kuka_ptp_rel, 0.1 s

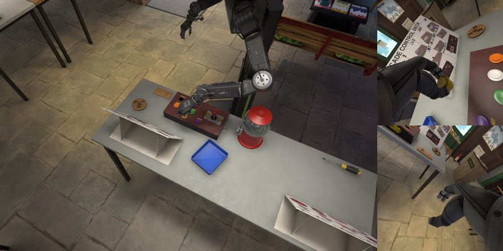R joints -25 50 -6 114 57 -43 -26, 347 -284 950, 0 0 -100, 77 64 0, 50, tips 13 8 105, 20 70 106, 5 71 105, -8 33 56, -18 33 50. L joints -35 61 7 109 30 -37 40, 382 445 979, 3 1 -100, -98 -18 -3, 28, tips 13 -17 104, 20 -57 105, 6 -58 105, -9 -35 47, -18 -35 43. Torso joints 940. Base. Camera 386 1235 2090, -2 -54 -84, -100 3 0

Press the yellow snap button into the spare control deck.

R: PTP_REL {A1 0.03, A2 0.03, A3 -0.01, A4 -0.09, A5 0.13, A6 0.04, A7 -0.10}
R: GRIP(49.2)
L: PTP_REL {A1 0.68, A2 -0.25, A3 -0.80, A4 0.32, A5 -0.47, A6 -0.33, A7 -0.07}
L: GRIP(13.2)
